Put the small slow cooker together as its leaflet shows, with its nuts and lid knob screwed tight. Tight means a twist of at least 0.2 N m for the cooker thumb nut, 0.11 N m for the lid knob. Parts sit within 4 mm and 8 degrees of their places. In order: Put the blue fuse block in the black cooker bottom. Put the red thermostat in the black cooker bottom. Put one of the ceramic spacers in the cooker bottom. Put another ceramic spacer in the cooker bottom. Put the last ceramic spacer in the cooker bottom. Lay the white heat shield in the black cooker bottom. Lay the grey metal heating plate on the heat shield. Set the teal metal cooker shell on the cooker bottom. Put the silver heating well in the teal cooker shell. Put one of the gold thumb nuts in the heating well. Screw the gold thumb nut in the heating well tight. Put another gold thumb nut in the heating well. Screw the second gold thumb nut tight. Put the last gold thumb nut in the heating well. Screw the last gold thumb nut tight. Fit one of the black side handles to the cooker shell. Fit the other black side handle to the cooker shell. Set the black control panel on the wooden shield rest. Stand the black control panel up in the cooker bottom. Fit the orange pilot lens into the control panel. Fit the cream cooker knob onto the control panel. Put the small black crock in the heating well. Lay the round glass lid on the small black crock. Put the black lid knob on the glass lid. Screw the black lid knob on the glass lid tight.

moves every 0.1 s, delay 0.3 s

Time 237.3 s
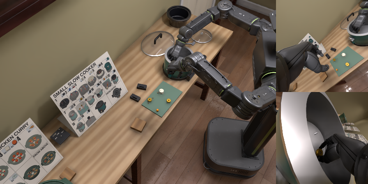C553 R548835566475596509463499407014t508520605i516555606m506537558r492535552l482534546e629774619 L538772482500600500576500435020t513483604i513438605m506463562r491466555l481466549e605740411

R501500500t491504500i509497500
Rt490506500i510494500
Rt494507500i506494500
Rt501509500i500492499
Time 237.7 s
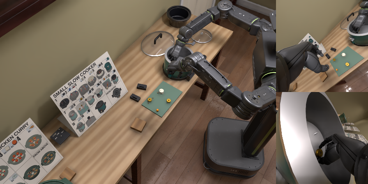C553 R548835565475596509463499407016t503518605i522557605m506537558r492535552l482534546e629774619 L538772482500600500576500435020t513483604i513438605m506463562r491466555l481466549e605740411

Rt508512499i494488497
Rt511513499i492487496
Rt512508500i494491497
hold
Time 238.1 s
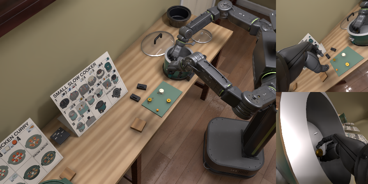C553 R548835566475596509463499407004t499526605i526549605m506537558r492535552l482534546e629775619 L538772482500600500576500435020t513483604i513438605m506463562r491466555l481466549e605740411

hold
hold
Rt510509499i494491497
Ri494491496
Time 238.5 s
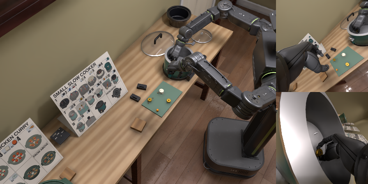C553 R548835566475596509463499407006t501525605i525549605m506537558r492535552l482534546e629774619 L538772482500600500576500435020t513483604i513438605m506463562r491466555l481466549e605740411

hold
Rt510510498i496490496
Ri497490496
Rt505511498
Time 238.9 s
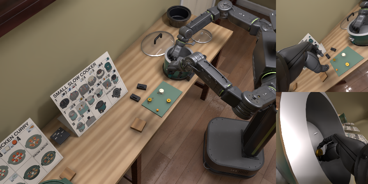C553 R548835565475596509463499407007t503524605i522551605m506537558r492535552l482534546e629775619 L538772482500600500576500435020t513483604i513438605m506463562r491466555l481466549e605740411

Rt500504499i501497498
Rt496498500i504503500
Rt497497500i503504500
Rt501496500i498505500
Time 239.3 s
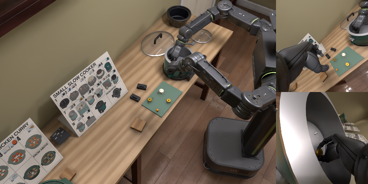C553 R548835566475596509463499407008t502523605i523552605m506537558r492535552l482534546e629775619 L538772482500600500576500435020t513483604i513438605m506463562r491466555l481466549e605740411

Rt507495500i493506500
Rt511495500i489505500
Rt499500500i501500500
Rt500501500i499500500m500500502r500500501
